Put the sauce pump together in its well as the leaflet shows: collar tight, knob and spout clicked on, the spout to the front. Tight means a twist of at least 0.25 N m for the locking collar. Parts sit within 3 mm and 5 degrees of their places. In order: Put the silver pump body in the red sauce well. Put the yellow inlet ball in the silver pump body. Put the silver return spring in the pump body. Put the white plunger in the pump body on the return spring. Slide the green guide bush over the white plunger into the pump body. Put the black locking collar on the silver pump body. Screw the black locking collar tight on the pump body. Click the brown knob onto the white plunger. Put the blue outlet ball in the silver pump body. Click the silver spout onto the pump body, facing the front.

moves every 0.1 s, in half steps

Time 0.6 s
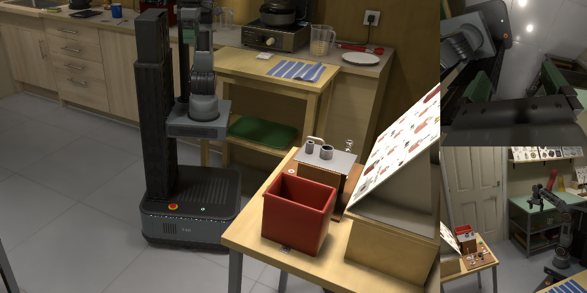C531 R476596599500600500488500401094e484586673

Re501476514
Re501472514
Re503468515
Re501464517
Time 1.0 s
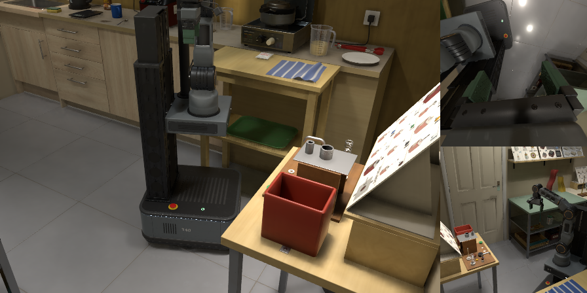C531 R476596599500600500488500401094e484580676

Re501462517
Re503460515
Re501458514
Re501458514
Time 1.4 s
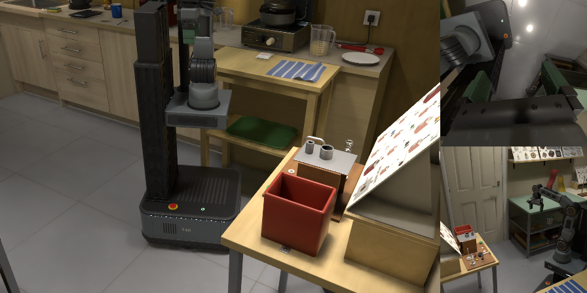C531 R476596599500600500488500401094e484572679

Re502458513
Re501458511
Re502458510
Re501458508
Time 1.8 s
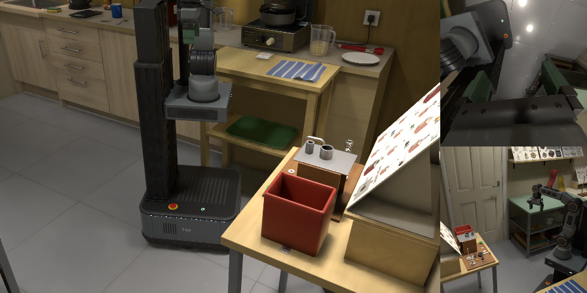C531 R476596599500600500488500401094e485563682

Re501458508
Re500458506
Re500460506
Re500464503
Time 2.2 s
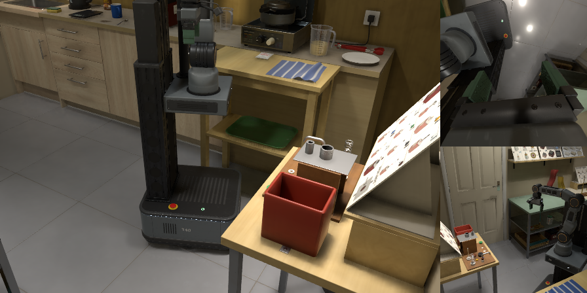C531 R476596599500600500488500401094e485554683

R500498500e500468503
Re500474503
Re500478500
hold
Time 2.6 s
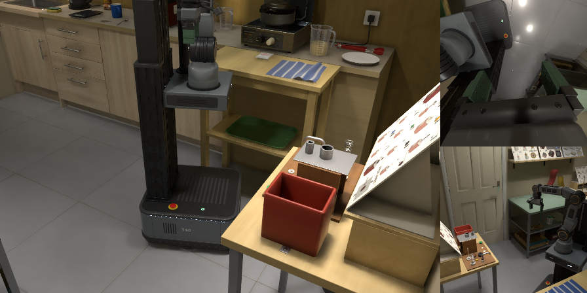C531 R476596599500600500488500401094e485548683

R500498500e500488500
Re500492500
hold
hold
hold
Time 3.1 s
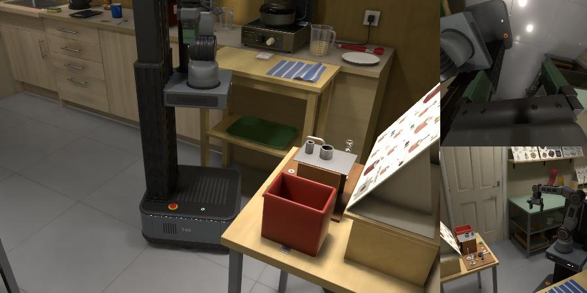C531 R476596599500600500488500401094e485547683

hold
R503500500 B500500499
B500500497
R503500500500498500500 B500500494
R502498501 B500500492
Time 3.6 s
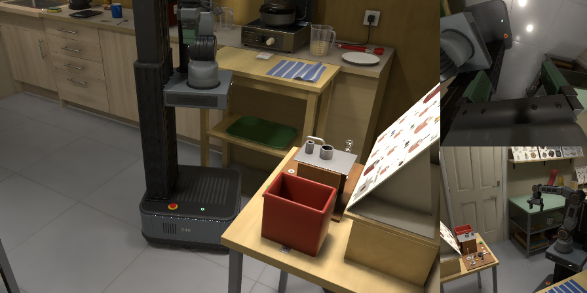C531 R476596599500600500488500401094e485547683

R504498501 B500500491
R507500501500498500500 B500500489
R510500501500496500500 B500500487
R510500501500496500500 B500500486
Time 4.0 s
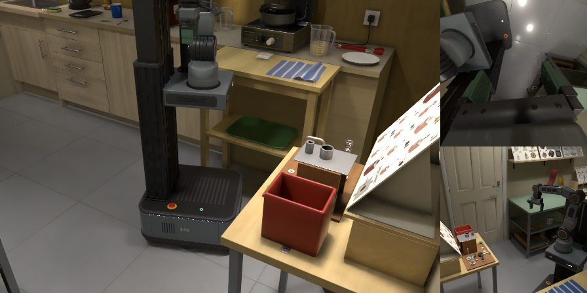C531 R475596599500600500487500401094e485547683

R512500502500496500500 B500500485
R514500502500494500500 B500500483
R516498500500494500500 B500500482
R517498501500494500500 B500500481
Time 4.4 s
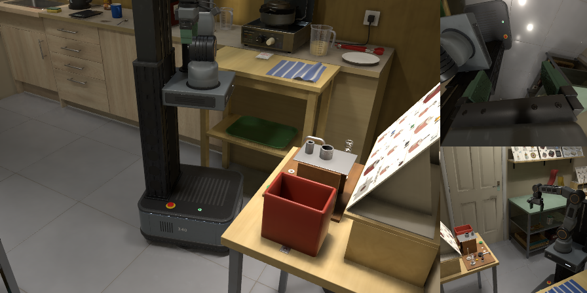C531 R474596599500600500486500401094e485547683

R517500501500494500500 B500500480
R519500503500492500500 B500500478
R520500501500492500500 B500500477
R523500501500492500500 B500500477
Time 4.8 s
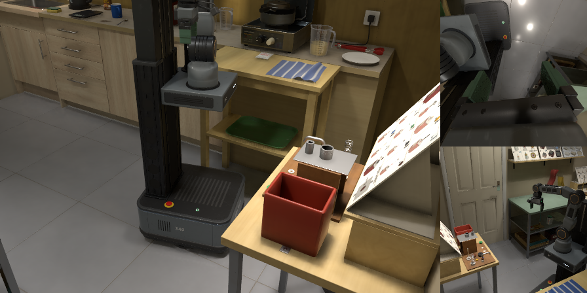C531 R473596599499600500485500401094e485547683

R523500501500490500500 B500500477
R524500502500490500500 B500500476
R524500502501492498500 B500500475
R524500502501492498500 B500500475
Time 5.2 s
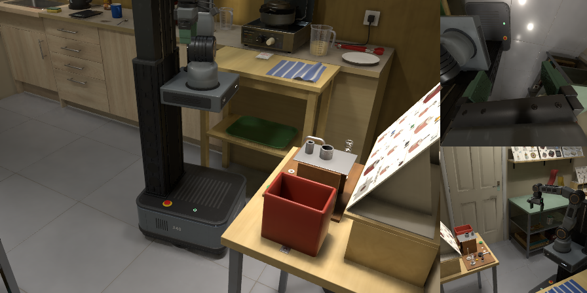C531 R473596599500600500484500401094e485547683

R523500501498490499500 B500500475
R524500502498490499500 B500500475
R526498501500490500500 B500500475
R526498501500490500500 B500500476
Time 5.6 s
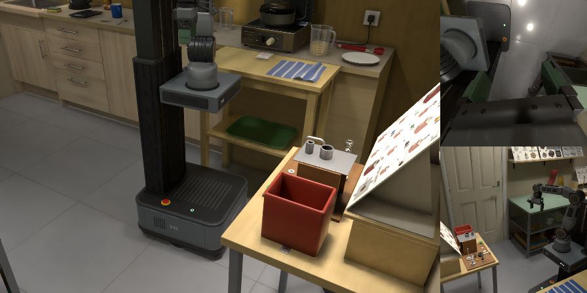C531 R473595599500600500485500401094e485547683

R526500501500490500500 B500500476
R526500504500490500500 B500500477
R524500502500490500500 B500500477
R524500502500492500500 B500500479
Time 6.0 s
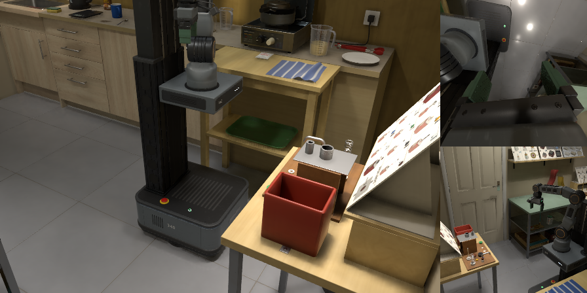C531 R473595599499600500485500401094e484548683

R523500501501492498500 B500500479
R521500503501492498500 B500500481
R520500501500492500500 B500500482
R521500503500492500500 B500500483
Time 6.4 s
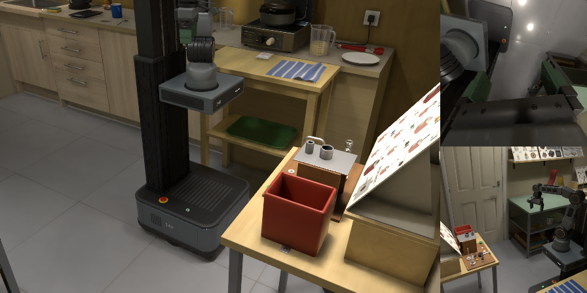C531 R474596599500600500485500401094e484548683

R520500501500492500500 B500500484
R517500501498492499500 B500500486
R514500502498494499500 B500500488
R514500502500494500500 B500500489
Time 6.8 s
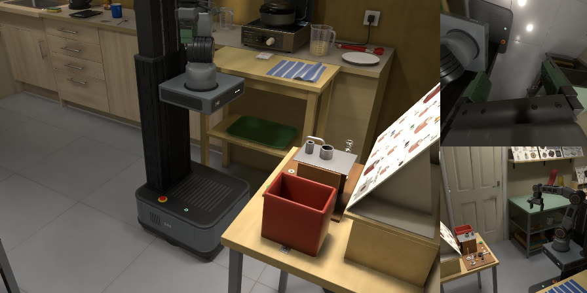C531 R474596599500600500486500401094e483548683

R513500500 B500500491
R511500499500496500500 B500500493
R510500501500496500500 B500500495
R507500501500496500500 B500500497
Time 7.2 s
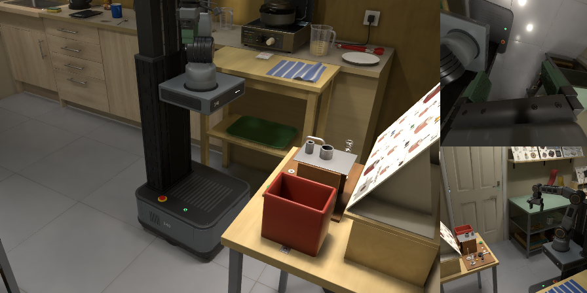C531 R475596599500600500487500401094e483548683

R507500501
R506500500500498500500 B500500499
R506500500 B500500498
R503500500500498500500 B500500497
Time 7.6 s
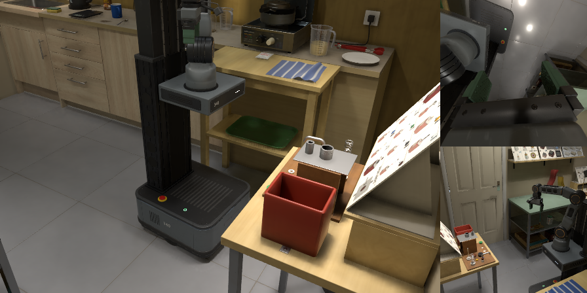C531 R476596599500600500488500401094e482548684

R504500501 B500500495
B500500493
R504500501501498498500 B500500491
R506500500 B500500490
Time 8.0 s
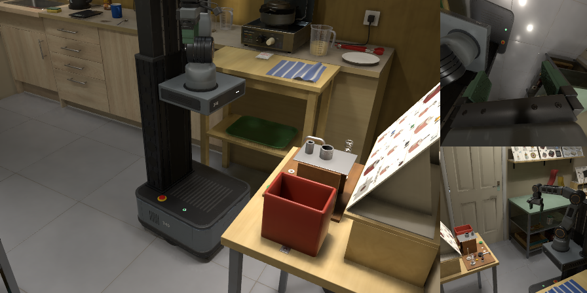C531 R475596599500600500487500401094e482548683

R508500499500496500500 B500500489
R510500501 B500500488
R512498502500496500500 B500500487
R512500502500494500500 B500500486
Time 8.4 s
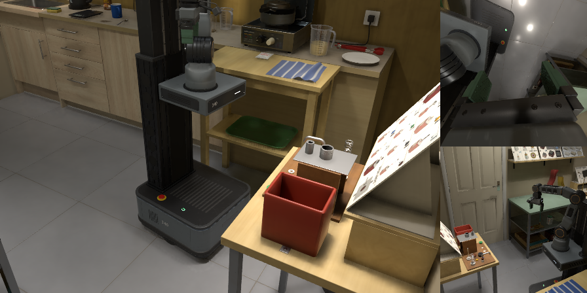C531 R475596599500600500487500401094e482548683

R513500500500494500500 B500500485
R514500502500496500500 B500500484
R514500502500494500500 B500500483
R514500502500494500500 B500500483
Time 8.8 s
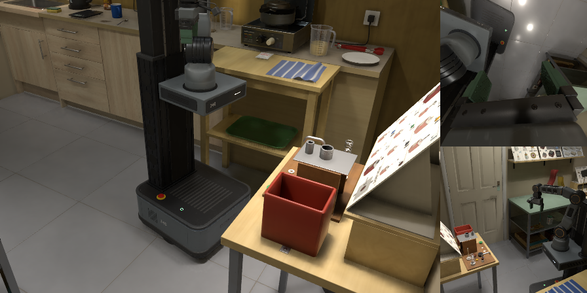C531 R474596599500600500486500401094e482548683

R517500501500494500500 B500500482
R517500501500494500500 B500500482
R517500501500492500500 B500500482
R517500501498492499500 B500500482
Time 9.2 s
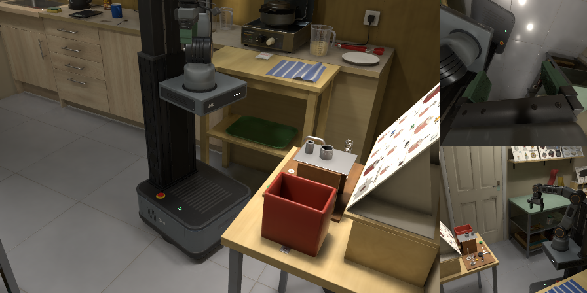C531 R474596599499600500486500401094e481549683

R520500501498494499500 B500500482
R520498501500494500500 B500500482
R518500500501492498500 B500500483
R517500501501492498500 B500500483
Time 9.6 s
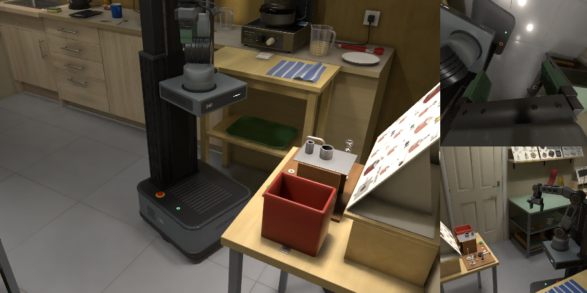C531 R474596599500600500486500401094e481549683

R517500501500494500500 B500500484
R517500501500494500500 B500500484
R517500501500494500500 B500500486
R514500502500494500500 B500500487
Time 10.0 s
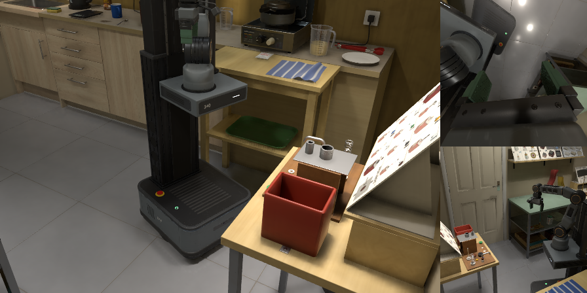C531 R474596599500600500486500401094e480549683

R514500502500494500500 B500500488
R514500502500494500500 B500500488
R513500500500494500500 B500500490
R510500501 B500500492
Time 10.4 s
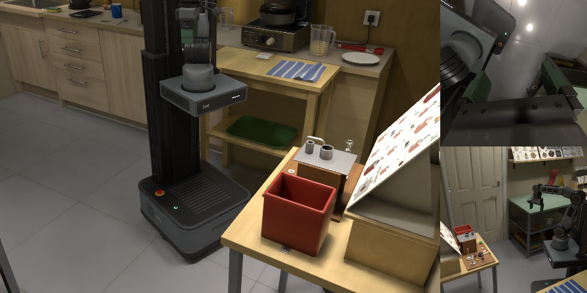C531 R475596599500600500487500401094e479549684

R510500501500496500500 B500500493
R510500501 B500500494
R507500501500498500500 B500500496
R506500500500498500500
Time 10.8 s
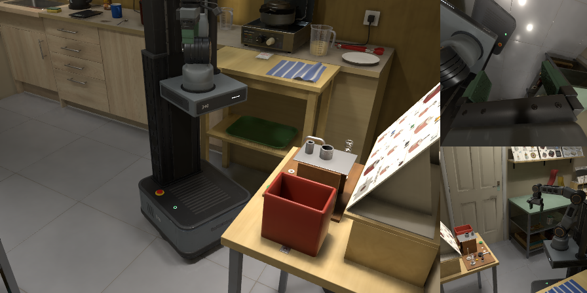C531 R475596599500600500487500401094e479549684

R506500500
R504500501501498498500
hold
hold
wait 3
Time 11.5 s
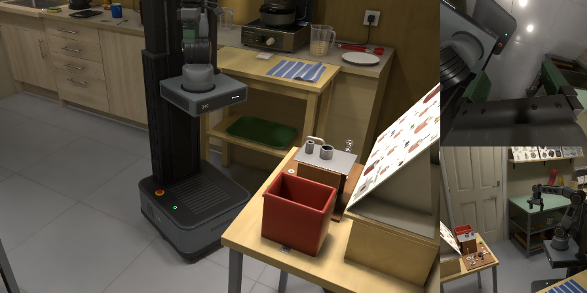C531 R476596599500600500489500401094e479549684

hold
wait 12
B502500497
B507500490
B515500479
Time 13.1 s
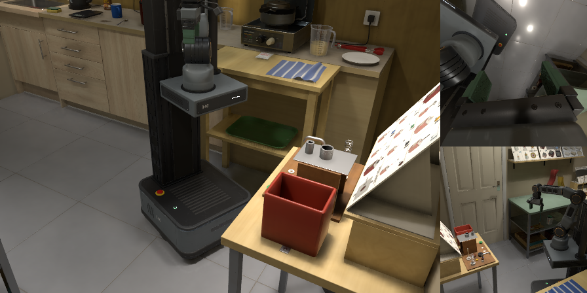C531 R476596598500600500488500401094e479549683

B522499469
B529499459
R498500499 B534498452
B540498444
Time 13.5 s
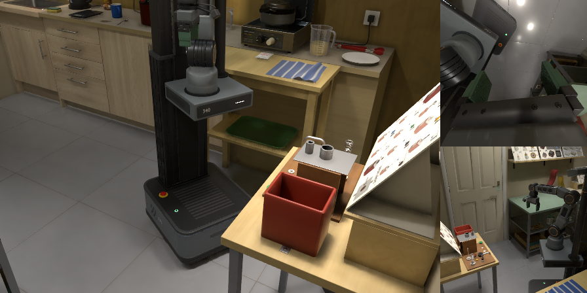C531 R474596589500600500477500403094e487549672

B545497437
B550497432
B554496426
B557496423
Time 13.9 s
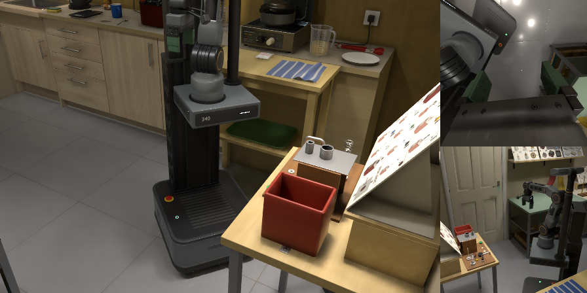C531 R468596572500600500458500409094e497549651

B558496419
B559495419
B560495417
B559495419
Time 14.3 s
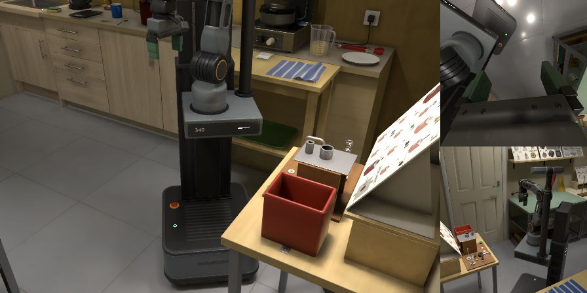C531 R456596553500600500437500423094e504549623

B558496422
B555496425
B553496428
B548496432
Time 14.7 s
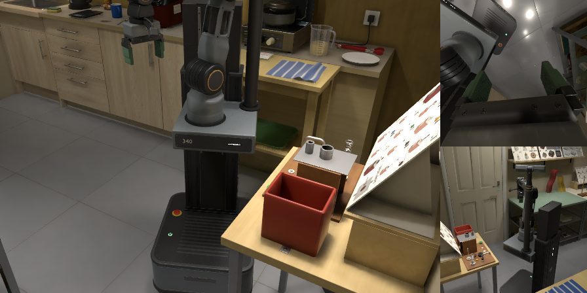C531 R442596539500600500421501439094e504549596

B544497440
B539498449
B533498456
B526498463
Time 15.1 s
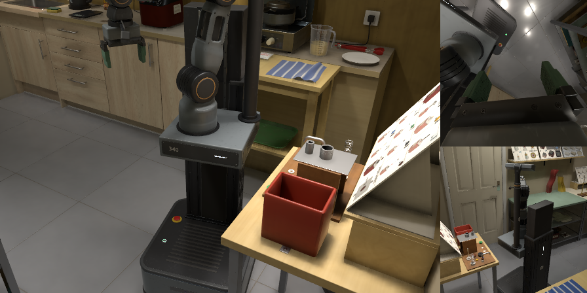C531 R429596530501600500412501453094e500549577

B520499473
B513499484
R501500498 B506499492
hold
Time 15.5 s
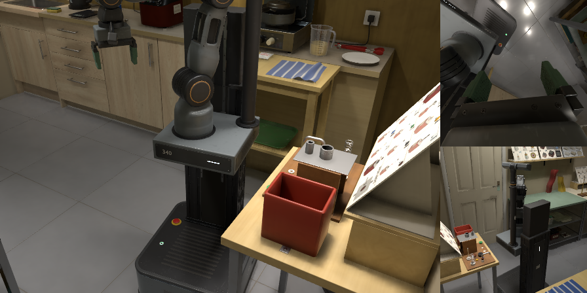C531 R425596528501600500409501458094e498549570

hold
R500500500
hold
hold
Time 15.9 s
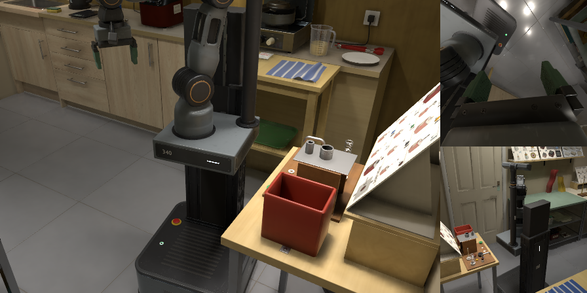C531 R425596528500600500409500458094e498549570

hold
hold
R521504478500496500500 B500500500
R546508455500492500500
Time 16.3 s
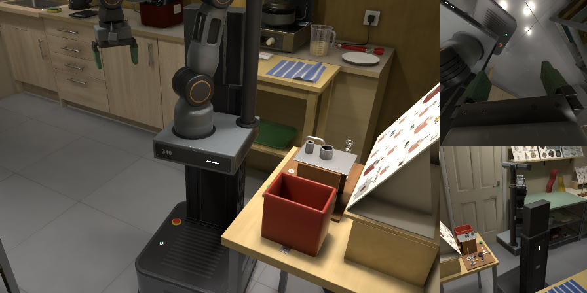C531 R425596528500600500409500458094e498549571

R567512439500488500500
R578516433500486500500
R588518433500484500500
R593518437498484499500
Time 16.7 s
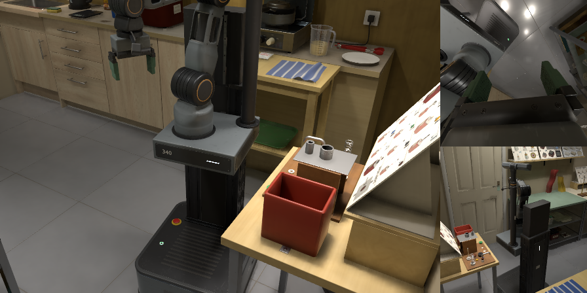C531 R442599513500600501414500448094e494550579

R596522445498486499500
R597526451498486499500
R600526454498486499500
R603526456498486499464
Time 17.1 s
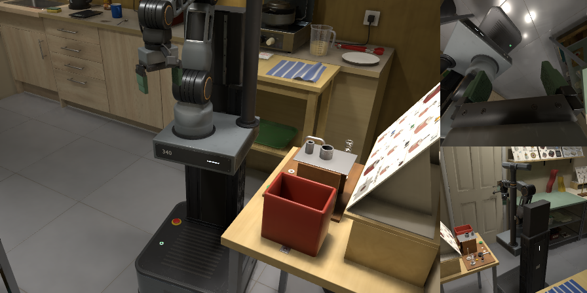C531 R463604503499600501420500440094e485550584

R605526460500486497500
R606526464500488497500
R607526467498488499500
R604528470498488499500
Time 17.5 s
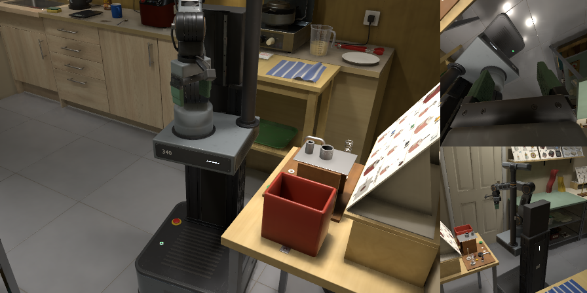C531 R485610495499600500426500433076e477548578

R606528474500488497500
R607526476500488497500
R610526476498488499500
R610528478498490499500
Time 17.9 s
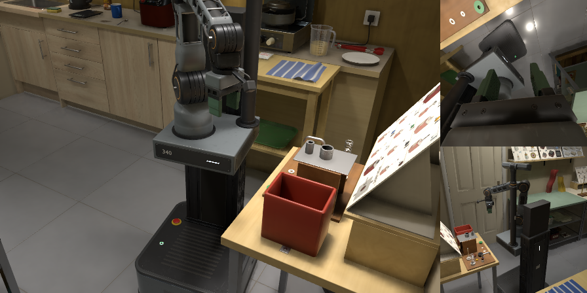C531 R507615490499600500432500426058e476546566

R612528482500490497500
R611526487500490497500
R610528488500488497500
R607532489500488500500
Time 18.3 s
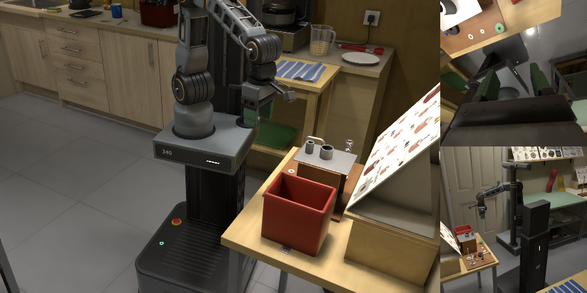C531 R527620487500600500437500422058e483546553

R608532490498490499500
R609530493500492497500
R610528497500490497500
R612530495501490498500
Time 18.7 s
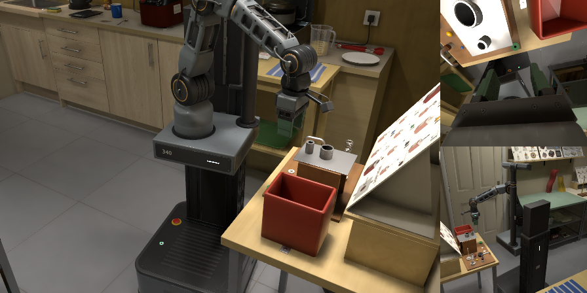C531 R553627485500600500444500417058e496550542

R610528494500490500500
R602524495498492499500
R579520499500494497500
R556514503500496497500
